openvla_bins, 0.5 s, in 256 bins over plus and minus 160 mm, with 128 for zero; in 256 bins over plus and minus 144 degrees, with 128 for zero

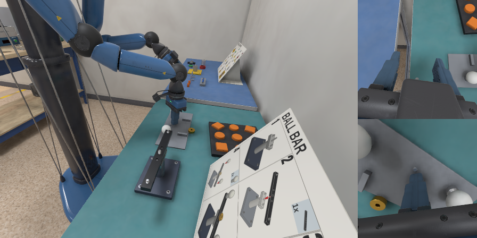R -19 11 759, -7 84 53, -55 -48 69, 0. L 20 -243 876, 70 66 27, -29 61 -74, 60. Base. Camera 435, 6 -85 -53

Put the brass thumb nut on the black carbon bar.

140 113 111 128 106 110 126 128 128 128 128 128 128 162 128 128 128
